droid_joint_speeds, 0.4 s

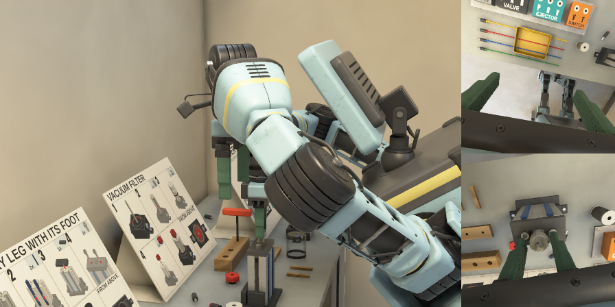R joints 146 29 -96 109 -69 89 72, 448 -93 180, 1 0 -100, -11 99 0, 35. L joints 170 48 -94 97 128 -115 57, 411 264 386, 0 0 -100, 0 -100 0, 110. Torso joints 331. Base. Camera 110 1341 679, 27 -94 -21, -96 -27 -2

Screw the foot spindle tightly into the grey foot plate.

[-0.13, 0.00, 0.17, 0.00, -0.08, 0.13, -2.07, 0.68, 0.01, 0.00, 0.00, -0.01, 0.00, -0.01, 0.00, 0.00, -0.004, 0.000, 0.000, 0.000]
